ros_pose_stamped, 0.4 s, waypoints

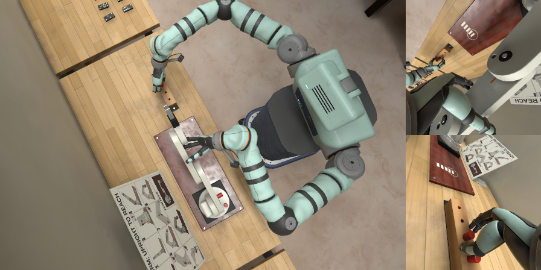R 624 -340 856, 0 0 -100, 66 75 0, 32, tips 13 17 104, 18 62 105, 4 62 105. L 619 3 1116, 99 15 0, -9 62 78, 81, tips 13 10 103, 18 -89 104, 4 -90 105. Base. Camera 591 94 2055, -5 -14 -99, -94 34 0
right_pose: {position: {x: 0.6244, y: -0.3401, z: 0.8561}, orientation: {x: 0.353, y: 0.936, z: 0.000, w: 0.001}}
right_gripper: {position: 0.0324}
right_thumb: {thumb_x: 0.0132, thumb_y: 0.0167, thumb_z: 0.1043}
right_index: {index_x: 0.0179, index_y: 0.0618, index_z: 0.1051}
right_middle: {middle_x: 0.0038, middle_y: 0.0617, middle_z: 0.1053}
left_pose: {position: {x: 0.6193, y: 0.0026, z: 1.1163}, orientation: {x: 0.255, y: 0.660, z: 0.351, w: 0.614}}
left_gripper: {position: 0.0806}
left_thumb: {thumb_x: 0.0127, thumb_y: 0.0101, thumb_z: 0.1030}
left_index: {index_x: 0.0178, index_y: -0.0890, index_z: 0.1043}
left_middle: {middle_x: 0.0037, middle_y: -0.0899, middle_z: 0.1050}
base: {forward: 0.0000, left: 0.0000, turn_left: 0.000}

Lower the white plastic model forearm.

right_pose: {position: {x: 0.6243, y: -0.3396, z: 0.8561}, orientation: {x: 0.353, y: 0.936, z: 0.000, w: 0.001}}
right_gripper: {position: 0.0327}
right_thumb: {thumb_x: 0.0132, thumb_y: 0.0165, thumb_z: 0.1043}
right_index: {index_x: 0.0179, index_y: 0.0612, index_z: 0.1051}
right_middle: {middle_x: 0.0038, middle_y: 0.0619, middle_z: 0.1054}
left_pose: {position: {x: 0.6193, y: 0.0030, z: 1.1159}, orientation: {x: 0.254, y: 0.660, z: 0.350, w: 0.614}}
left_gripper: {position: 0.0769}
left_thumb: {thumb_x: 0.0126, thumb_y: 0.0016, thumb_z: 0.1040}
left_index: {index_x: 0.0178, index_y: -0.0855, index_z: 0.1048}
left_middle: {middle_x: 0.0037, middle_y: -0.0854, middle_z: 0.1050}
base: {forward: 0.0000, left: 0.0002, turn_left: 0.000}
